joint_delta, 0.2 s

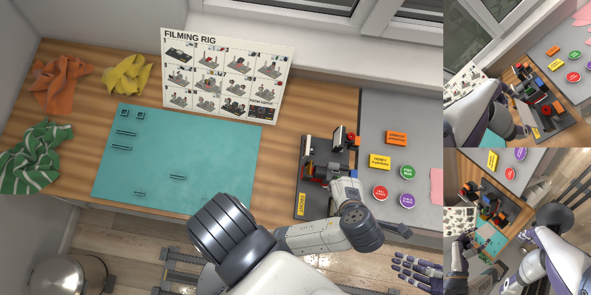R joints 37 64 -58 111 -59 65 -100, 365 -130 278, -47 88 4, 19 15 -97, 96, tips 15 -12 123, 21 106 124, 4 106 125, -13 107 122, -28 104 102. L joints 1 -7 -39 130 -45 -115 47, 382 83 229, 0 0 -100, -81 -59 0, 41, tips 16 -8 124, 14 -83 126, 7 -45 62, -10 -43 56, -22 -42 51. Torso joints 905. Base. Camera 38 188 1139, 21 23 -95, 74 -68 0

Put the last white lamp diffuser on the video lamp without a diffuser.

R500500500500499499501500 L498507485481509510525484t499487499i502513499m500500500r500500500l501500500
